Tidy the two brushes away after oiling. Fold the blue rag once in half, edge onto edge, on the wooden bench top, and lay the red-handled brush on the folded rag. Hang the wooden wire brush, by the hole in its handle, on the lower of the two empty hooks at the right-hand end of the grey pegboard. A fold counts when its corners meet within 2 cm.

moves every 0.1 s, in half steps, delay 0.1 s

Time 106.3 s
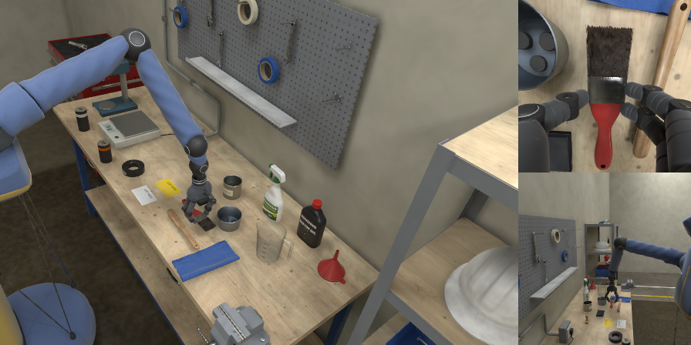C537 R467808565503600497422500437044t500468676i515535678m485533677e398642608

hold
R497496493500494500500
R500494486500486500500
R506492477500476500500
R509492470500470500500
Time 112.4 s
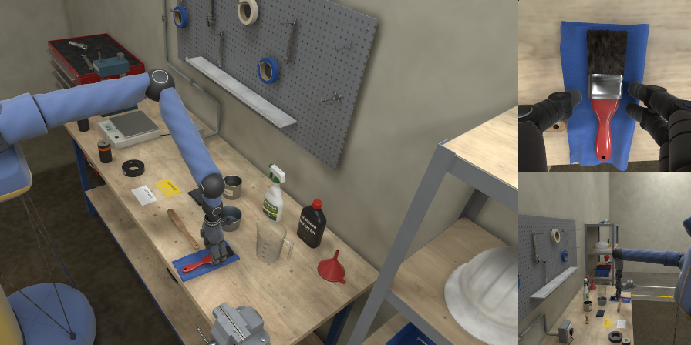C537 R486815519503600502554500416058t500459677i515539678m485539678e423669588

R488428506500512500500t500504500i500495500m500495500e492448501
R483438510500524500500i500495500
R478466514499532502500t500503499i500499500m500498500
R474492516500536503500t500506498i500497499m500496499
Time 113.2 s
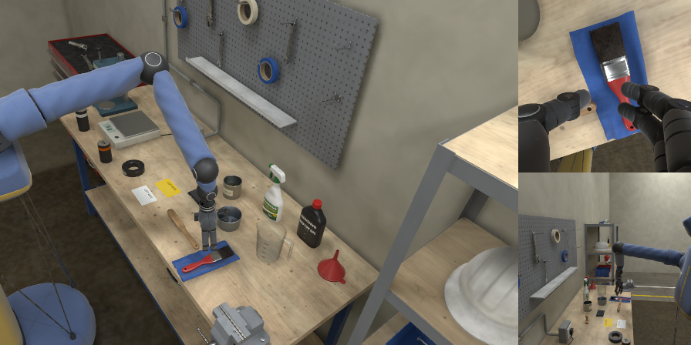C537 R480803524503600501520500402038t500469676i515531678m485530678e417655593

R473498517500538503500e496486502
R473498517500538503500e495488504
R474500519500536500500e493488503
R474498519500538500500
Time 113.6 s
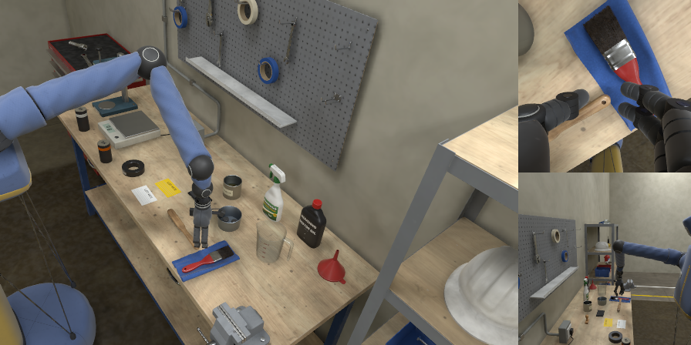C537 R474803527502600500492500400040t500468676i515530678m485530678e415651595

R473498517500538500500
R474498516502538501500
R473500517500538503500
R474498519499538502500
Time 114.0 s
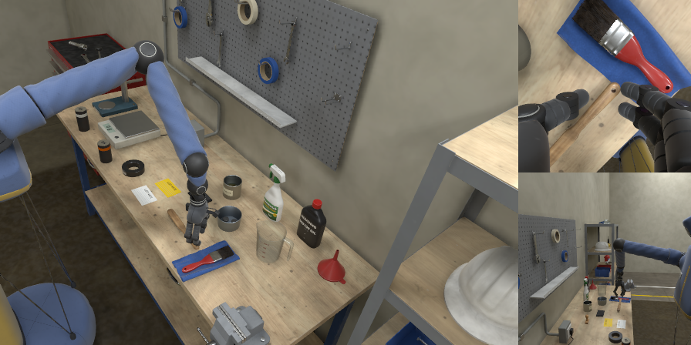C537 R470803531502600500465501406040t500468676i515530678m485530678e412647596

R474498519500536500500
R473498517500536500500
R474498516502538501500e500488497
R476498517502538501500e501488496
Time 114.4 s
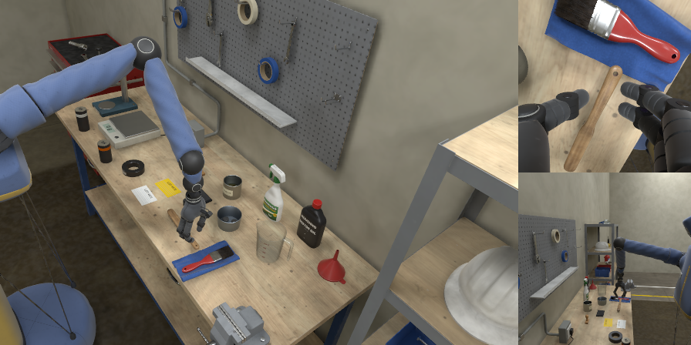C537 R464804535501600500438500421040t500468676i515530678m485530678e409643598

R477500515499536502500e498486496
R478500514499530502500e497494500
R482498512500522500500e500494497
R488496506500512500500e502500497
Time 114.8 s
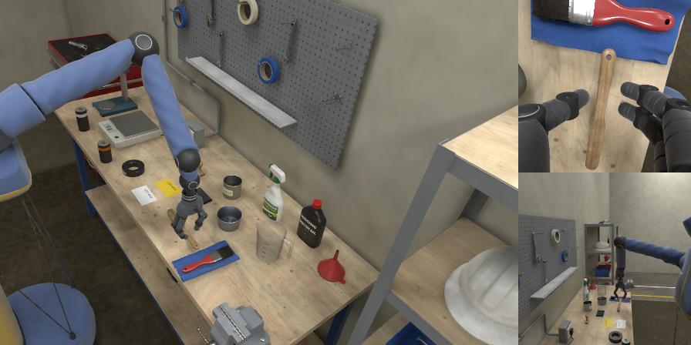C537 R460804538500600500422500437040t500468676i515530678m485530678e408641598

hold
hold
R497496500500500500500
hold
R498506503
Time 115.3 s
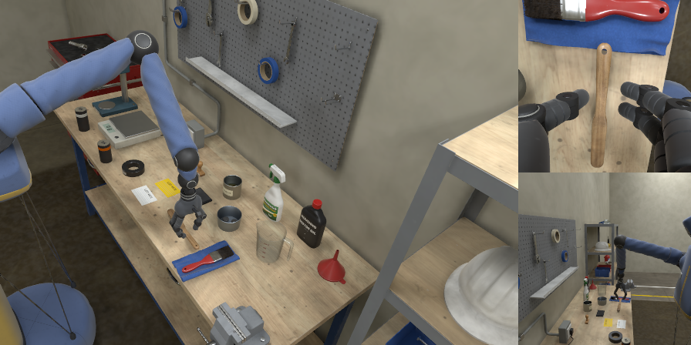C537 R459804538500600500419500442040t500468676i515530678m485530678e407640598

R497520508e506534509
R497532510501498498500e501560523
R497536508e500566524
R497534505
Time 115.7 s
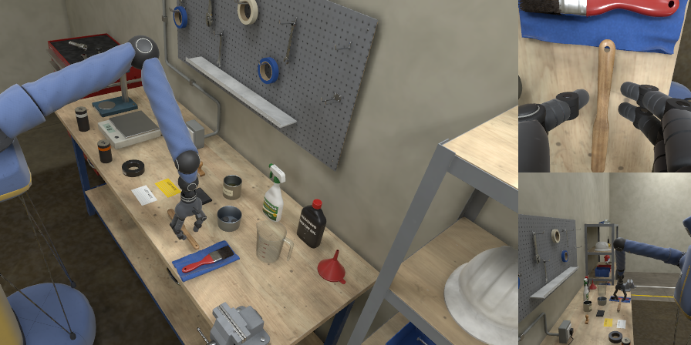C537 R459809540500600500419500441040t500468676i515530678m485530678e407645601

R497530500
R497522498
hold
R497498500
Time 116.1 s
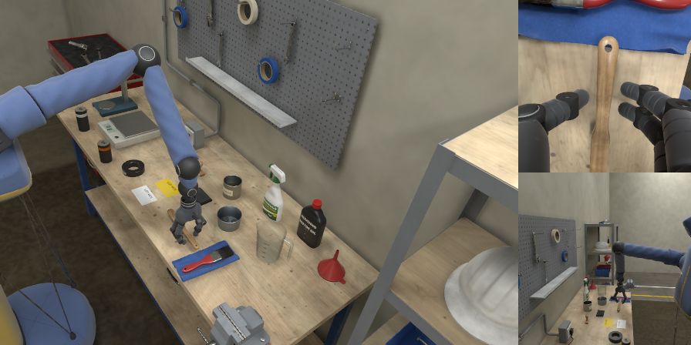C537 R459816540500600500419500441040t500468676i515530678m485530678e408654603

hold
hold
Rt500505500i500495500m500496500
hold
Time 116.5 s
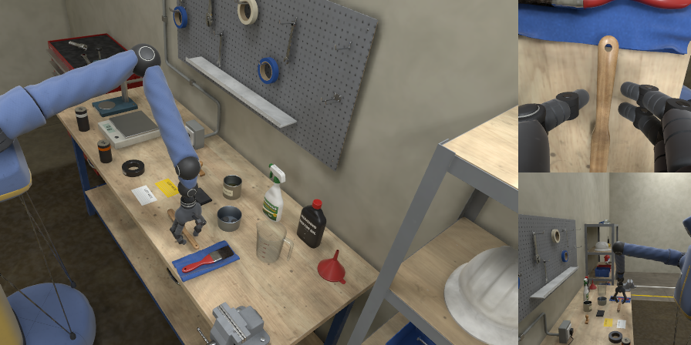C537 R459816540500600500419500441040t500468676i515530678m485530678e408653603

Rt500505500i500495500m500496500
Rt500505500i500495500m500496500
Rt500505500i500495500m500496500
Rt500505500i500495500m500496500
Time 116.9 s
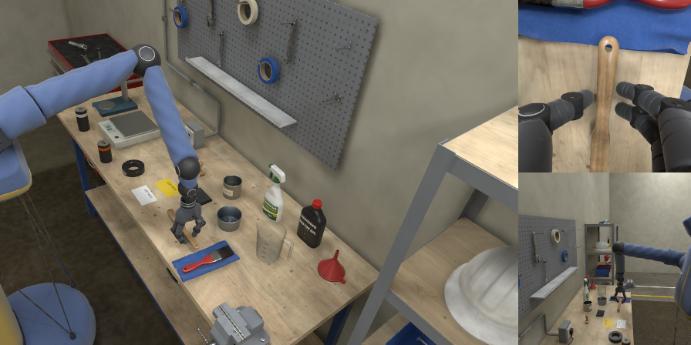C537 R459816540500600500419500441027t500475676i515524678m485525678e408653603

Rt500505500i500495500m500496500
Rt500505500i500495500m500496500
Rt500499500i500499500m500496500
Rt500499500m500496501
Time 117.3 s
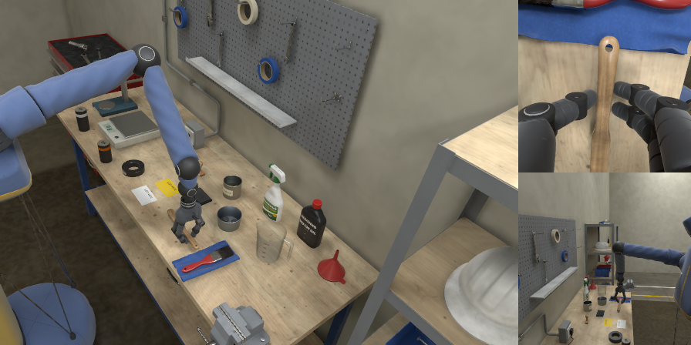C537 R459816540500600500419500441019t500479677i515520679m485520678e408653603

Ri500500499m500496500
Rm500499500
Rt500509497i500493498m500495498
Rt500517493i500487496m500489495
Rt500523490i500482494m500483493
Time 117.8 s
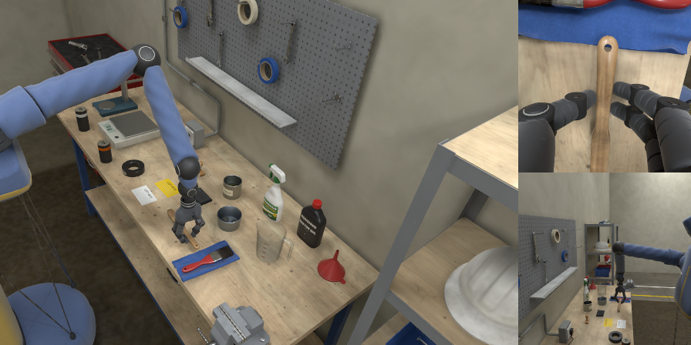C537 R459816540500600500419500441016t500479676i515519678m485518678e408653603

Rt500521491
R497492500
R497482500
R497472500
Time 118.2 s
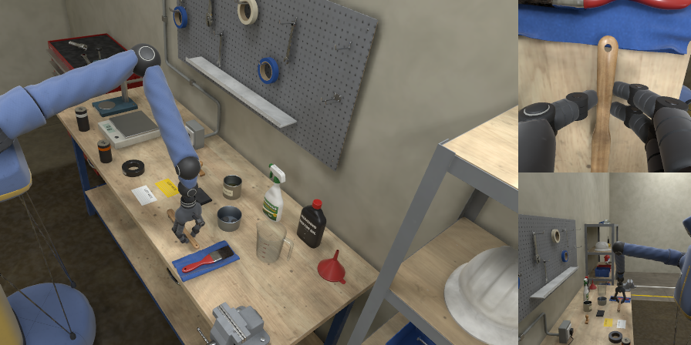C537 R459815540500600500419500441015t500480676i515518678m485517678e408653603

R497462500
R496450499
R496434499
R497430500e489454495
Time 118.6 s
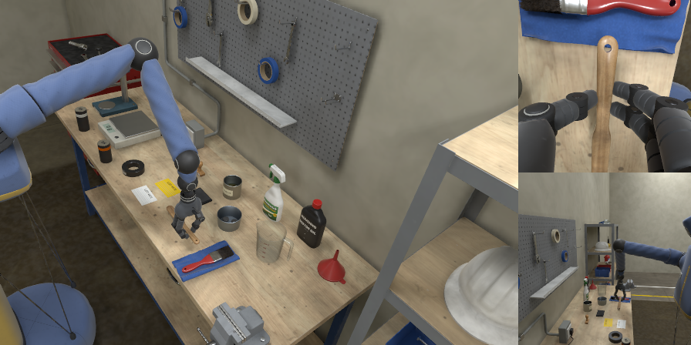C537 R459805540501600500419501441015t500480676i515518678m485517678e404646604

R497442500e493460493
R497462500e499478492
R497482500e505496493
Re507502493
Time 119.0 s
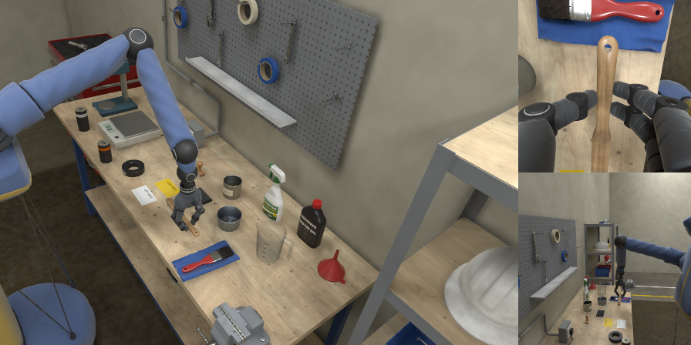C537 R459797540501600500419501441015t500480676i515518678m485517678e402639604

hold
R497496500
R497484500
R497466500
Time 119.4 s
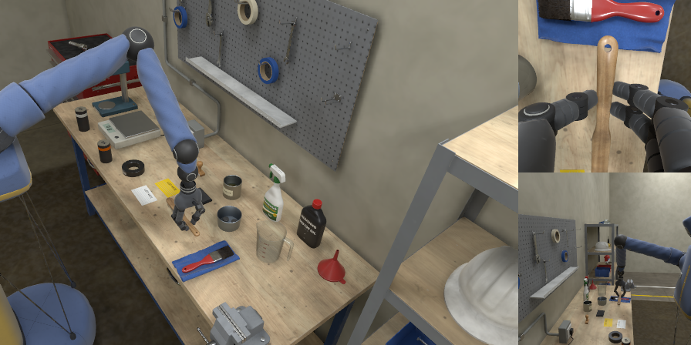C537 R459797540500600500419500441015t500480676i515518678m485517678e402639603

R500442503500498500500
R505418503500494500500
R514400508501490498500e475440494
R523394512500484497500e470436493
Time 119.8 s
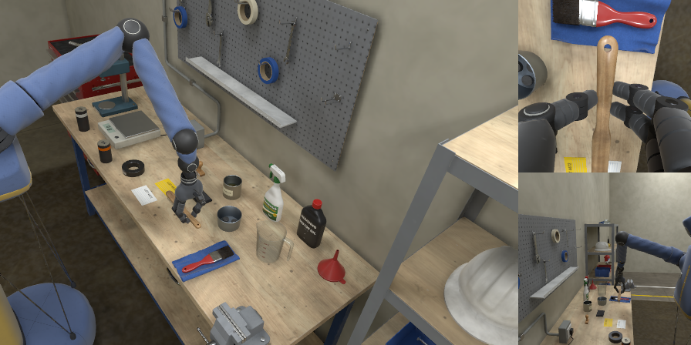C537 R460784541501600500421501439015t500480676i515518678m485517678e398632604

R532396518499478494500e471446496
R541400522499474494500e472456497
R549404525500470493500e478464497
R553408526499468492500e483466493
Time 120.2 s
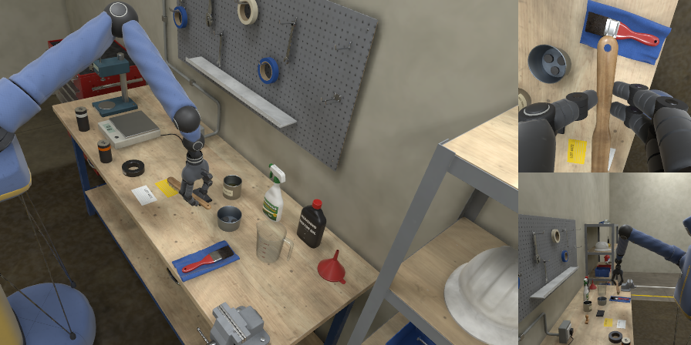C537 R468763545506600500432503426015t500480676i515518678m485517678e390619604

R555406527499466492500e484466491
R555408527500466490500e488470489
R555408527500466490500e492474487
R555406527500466490500e494472484
